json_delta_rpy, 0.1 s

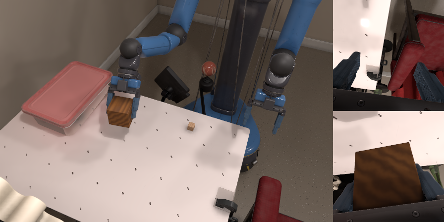R 710 -287 157, 65 11 -75, -17 99 0, 79. L 557 179 140, 40 0 -92, 0 100 0, 94. Camera 1279 86 881, -64 -23 -73, -37 93 3

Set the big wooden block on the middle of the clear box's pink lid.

{"right": {"position": {"x": -5.4, "y": -22.5, "z": 3.4}, "rotation": {"roll": 0.1, "pitch": 0.0, "yaw": -1.1}, "grip": 0.74}}
